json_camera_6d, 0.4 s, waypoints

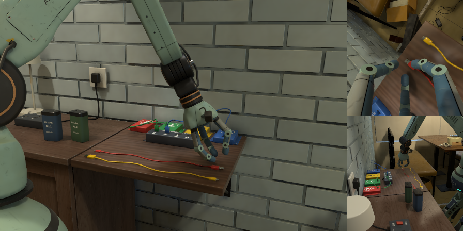R 118 103 822, 43 90 10, -86 37 36, 30, tips 0 -23 146, 20 11 147, -20 11 147. Base. Camera 1159, 1 -97 -26
{"arm": {"position": [0.118, 0.103, 0.822], "rotation": [-0.283, 0.243, -0.928, -0.855, 0.373, 0.359], "gripper": 0.030, "thumb": [0.000, -0.023, 0.146], "index": [0.020, 0.011, 0.147], "middle": [-0.020, 0.011, 0.147]}, "base": [0.000, 0.000, 0.000]}

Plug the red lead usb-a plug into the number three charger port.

{"arm": {"position": [0.117, 0.117, 0.826], "rotation": [-0.284, 0.251, -0.926, -0.852, 0.377, 0.363], "gripper": 0.024, "thumb": [0.000, -0.020, 0.146], "index": [0.016, 0.009, 0.146], "middle": [-0.017, 0.010, 0.146]}, "base": [0.000, 0.000, 0.000]}
